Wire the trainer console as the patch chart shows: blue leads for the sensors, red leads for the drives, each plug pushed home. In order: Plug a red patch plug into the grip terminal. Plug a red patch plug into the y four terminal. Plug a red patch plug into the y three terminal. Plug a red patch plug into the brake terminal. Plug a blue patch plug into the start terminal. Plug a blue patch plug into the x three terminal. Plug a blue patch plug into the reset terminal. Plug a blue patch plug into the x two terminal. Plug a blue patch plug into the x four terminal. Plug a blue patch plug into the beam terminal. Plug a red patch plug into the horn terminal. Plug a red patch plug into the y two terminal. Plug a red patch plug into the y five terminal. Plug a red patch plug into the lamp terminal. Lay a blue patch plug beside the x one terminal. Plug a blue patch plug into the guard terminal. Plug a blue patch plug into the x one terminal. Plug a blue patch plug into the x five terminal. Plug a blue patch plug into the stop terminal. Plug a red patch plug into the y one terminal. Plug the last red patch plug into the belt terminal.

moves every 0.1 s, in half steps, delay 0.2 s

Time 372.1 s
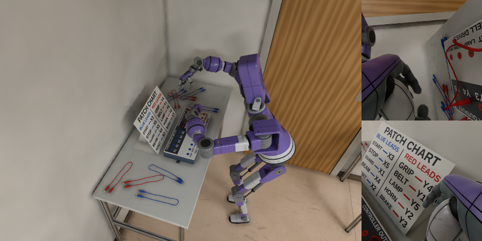C545 R503811645503594465402496482047t515504623i515590624m506543575r490540566e600781664 L518822599458556571414501449011t517472607i517434608m507456574r490460565e532790485

R445546507489500494500 L524450386465502473500e514436435
R469526504 L521450387463504471500e517442444
R489510502498502499500 L519452388462504470500e518448453
R499504502500502500500 L519454388460504468500e517454461
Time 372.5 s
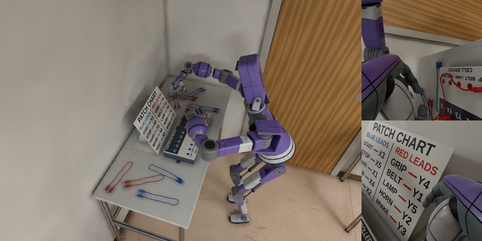C545 R490822647509588454402500481047t515504623i515590624m506543575r490540566e581791657 L523813576470577557415505448011t517472607i517434608m507456574r490460566e534776469

R500500500 L521452389462504468500e522454461
L521450387464496469500
L522450385468486470500
L521452387472474470500e544472433
